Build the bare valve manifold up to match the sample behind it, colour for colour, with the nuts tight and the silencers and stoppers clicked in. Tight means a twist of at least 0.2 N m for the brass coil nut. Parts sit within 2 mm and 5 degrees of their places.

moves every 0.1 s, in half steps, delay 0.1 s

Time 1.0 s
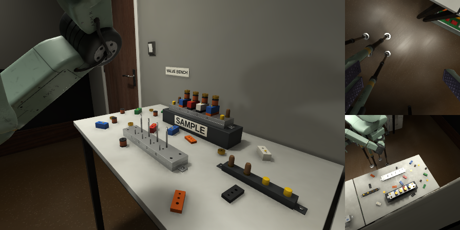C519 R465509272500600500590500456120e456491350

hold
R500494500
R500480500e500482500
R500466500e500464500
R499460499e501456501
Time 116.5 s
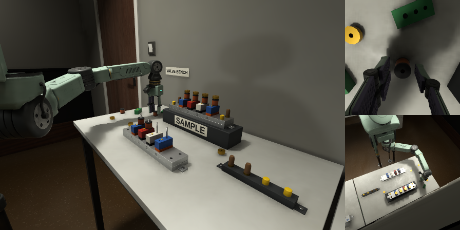C519 R476575490500600500582500443040e402524440

hold
hold
hold
R500500500500500500473
hold
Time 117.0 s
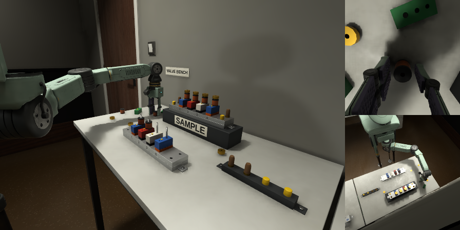C519 R476576490500600500582500443040e402525440

hold
hold
hold
hold
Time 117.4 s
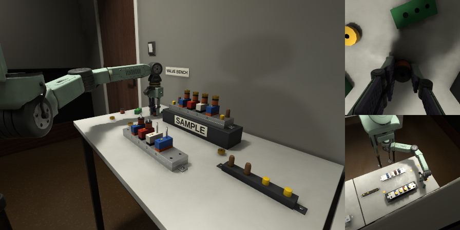C519 R476576490500600500582500443025e402525440

hold
hold
hold
hold
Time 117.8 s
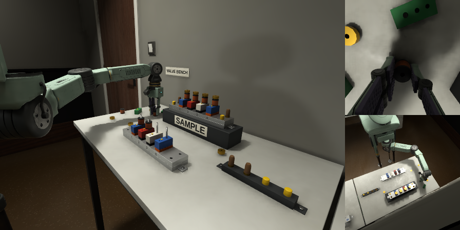C519 R476576490500600500582500443024e402525440

R502480494
R504458485
R506440461500502500500
R508436437500506500500
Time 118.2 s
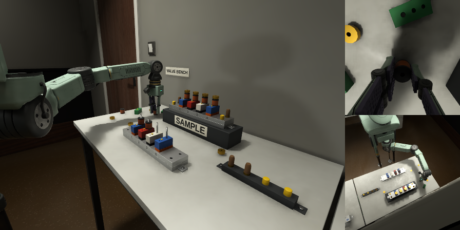C519 R477571487500600500582500443024e401521439

R514436411500508500500
R518436390497508500500
R521440377497508500500
R520446376499508502500
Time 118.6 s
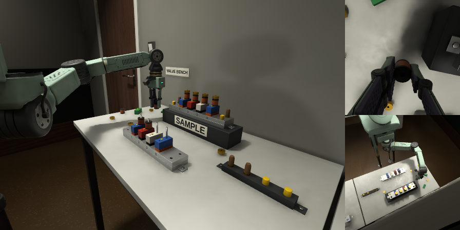C519 R480557467500600501579500439024e397514438

R520454376499508502500
R520458376497508500500
R521460374497508500500
R520462369497510500500e522464489
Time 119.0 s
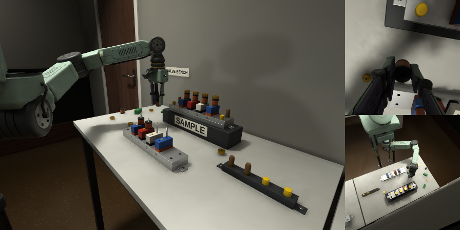C519 R485548442500600501575500434024e398508436

R520466369497510500500
R520472369497508500500
R522476370497508500500
R522480367497510500500
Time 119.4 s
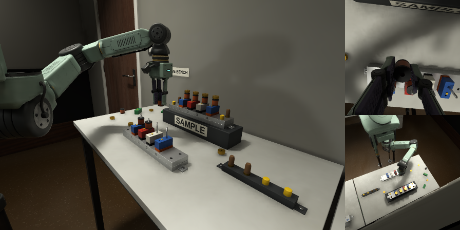C519 R489541414500600501571500430024e406500433

R522490367498510499500
R519502370500510500500
R515518398e562504491
R512532429497504500500e553528502
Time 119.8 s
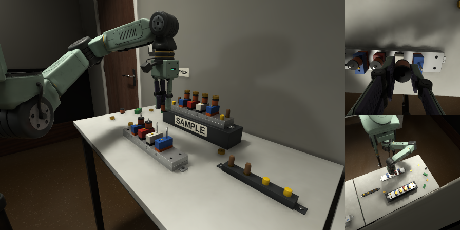C519 R494540388500600502566501425024e419497430

R508536462
R503532484
R500522497
R499514502
